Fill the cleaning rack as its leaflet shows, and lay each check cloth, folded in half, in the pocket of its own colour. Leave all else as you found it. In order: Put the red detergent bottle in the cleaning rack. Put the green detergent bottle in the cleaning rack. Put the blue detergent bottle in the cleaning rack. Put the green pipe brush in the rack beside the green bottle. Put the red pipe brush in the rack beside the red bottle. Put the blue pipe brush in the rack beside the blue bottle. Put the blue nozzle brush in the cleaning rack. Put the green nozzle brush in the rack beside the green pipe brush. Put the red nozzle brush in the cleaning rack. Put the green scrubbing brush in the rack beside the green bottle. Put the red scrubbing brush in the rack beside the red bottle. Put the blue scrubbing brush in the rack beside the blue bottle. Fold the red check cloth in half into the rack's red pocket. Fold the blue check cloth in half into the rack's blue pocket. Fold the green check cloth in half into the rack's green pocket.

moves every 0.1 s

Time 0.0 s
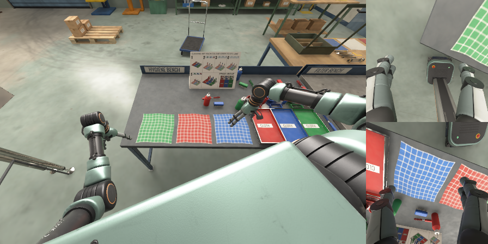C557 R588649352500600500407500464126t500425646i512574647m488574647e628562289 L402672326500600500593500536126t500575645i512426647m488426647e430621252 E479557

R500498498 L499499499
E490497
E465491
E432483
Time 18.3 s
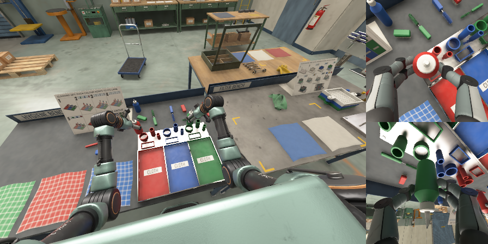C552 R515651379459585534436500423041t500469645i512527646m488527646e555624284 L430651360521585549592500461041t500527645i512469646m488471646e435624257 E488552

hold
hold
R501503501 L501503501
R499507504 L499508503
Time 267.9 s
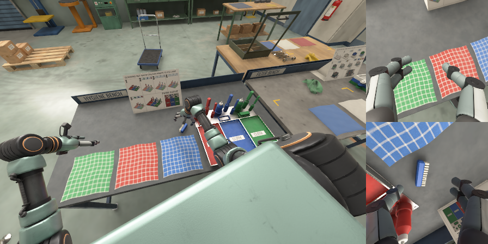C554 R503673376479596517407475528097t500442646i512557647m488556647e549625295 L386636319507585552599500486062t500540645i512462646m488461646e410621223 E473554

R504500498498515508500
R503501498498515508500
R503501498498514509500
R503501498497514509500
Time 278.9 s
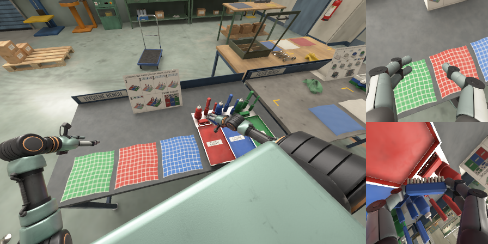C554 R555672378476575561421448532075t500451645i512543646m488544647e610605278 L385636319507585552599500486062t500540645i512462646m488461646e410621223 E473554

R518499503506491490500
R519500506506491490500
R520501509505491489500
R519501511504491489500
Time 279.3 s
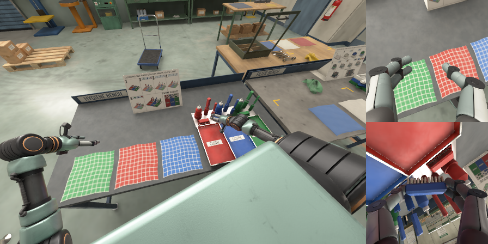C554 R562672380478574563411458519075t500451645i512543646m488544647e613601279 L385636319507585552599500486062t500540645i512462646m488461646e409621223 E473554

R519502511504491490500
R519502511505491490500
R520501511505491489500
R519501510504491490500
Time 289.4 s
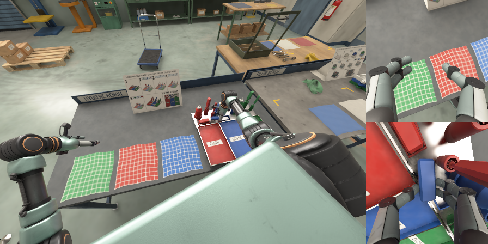C554 R570684393500600507519494598029t500477645i512523646m488522646e579610311 L386636319507585552599500486062t500540645i512462646m488461646e410621223 E473554

R505485498501496502500
R508489500502494504500
R510495500503493505500
R511498501504492504500
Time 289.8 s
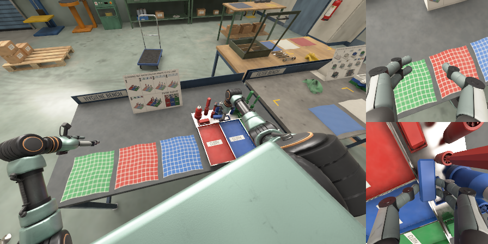C554 R573680393494599509511491599029t500477645i512523646m488522646e585608309 L386636319507585552599500486062t500540645i512462646m488461646e410621223 E473554

R511498501504492504500
R511498501503492505500
R511498501503492505500
R510498502504492505500
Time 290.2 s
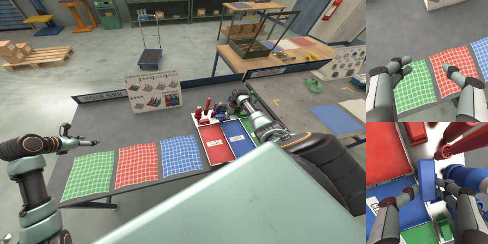C554 R577680394486598513500487599029t500477645i512523646m488522646e589606309 L385636319507585552599500486062t500540645i512462646m488461646e410621223 E473554

R512499502504492504500
R513500504504492504500
R513501506504492504500
R514501508504492504500
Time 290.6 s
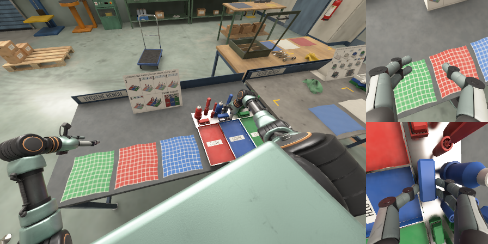C554 R582680397478596516489481598029t500477645i512523646m488522646e591603310 L385636319507585552599500486062t500540645i512462646m488461646e409621223 E473554

R514501508503492504500
R512502507503493504500
R510504505503494503500
R506506502502496502500
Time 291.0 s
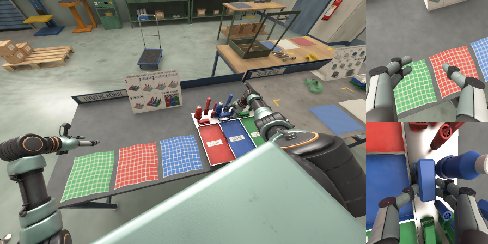C554 R588682400471594518481476595029t500477645i512523646m488522646e588599317 L385636319507585552599500486062t500540645i512462646m488461646e409621223 E473554

R502506500
hold
R500500498
hold
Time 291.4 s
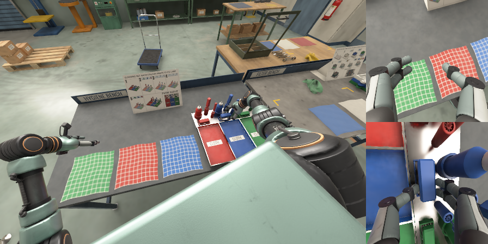C554 R589684401470594518479475595029t500477645i512523646m488522646e585598320 L386636319507585552599500486062t500540645i512462646m488461646e410621223 E473554

R500498498
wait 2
R499498498
R499497497
hold
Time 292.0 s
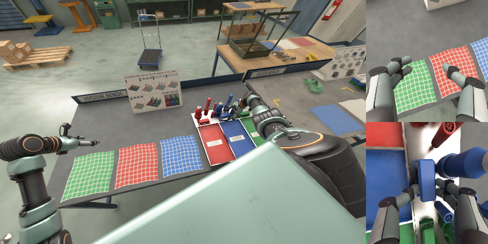C554 R588684400470594518479475595029t500477645i512523646m488522646e586598319 L385636319507585552599500486062t500540645i512462646m488461646e410621223 E473554

hold
hold
hold
R499499499
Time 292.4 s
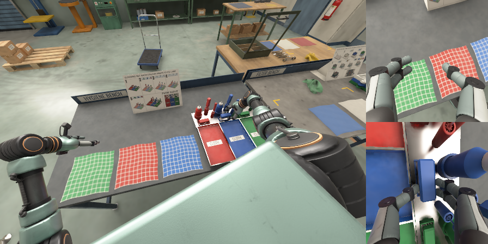C554 R588684400470594518479475595029t500477645i512523646m488522646e586598319 L385636319507585552599500486062t500540645i512462646m488461646e409621223 E473554

R499500499 L500500499
R499500498e499502503 L500502499
R500501498e499503501 L500503498
R500502498e499504501 L500503498
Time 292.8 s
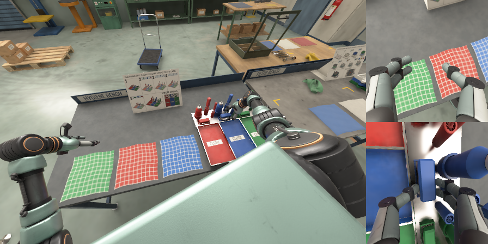C554 R588684400470594518479475595029t500477645i512523646m488522646e585598319 L386636319507585552599500486062t500540645i512462646m488461646e410621223 E473554

R500502498e499504502 L499502498
R499502498e500505502 L499503498
R499502498e499505502 L499504499
R500503498e498504502 L500504499
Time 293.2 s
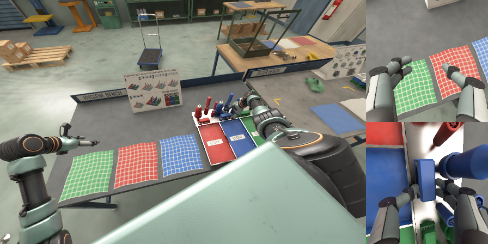C554 R588684400470594518479475595029t500477645i512523646m488522646e585598319 L385636319507585552599500486062t500540645i512462646m488461646e410621223 E473554

R500503498e499504502 L500503499
R499502499e498503502 L500503498
R499501498e499504502 L500502498
R500501498e499502502 L500501498
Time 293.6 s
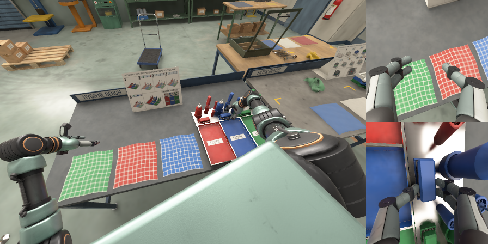C554 R588684401470594518479475595028t500477645i512523646m488522646e585598319 L386636319507585552599500486062t500540645i512462646m488461646e410621223 E473554

Re498501502 L500501499
R499498498 L500499499
L500498499
hold
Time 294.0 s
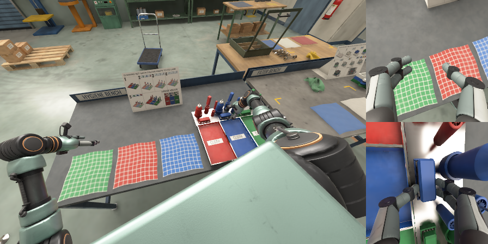C554 R588684400470594518479475595028t500477645i512523646m488522646e586598319 L386636319507585552599500486062t500540645i512462646m488461646e409621223 E473554

hold
hold
Rt500506498i500495499m500496499
Rt500499500i500499500m500499500
Rt500498500i500501500m500501500
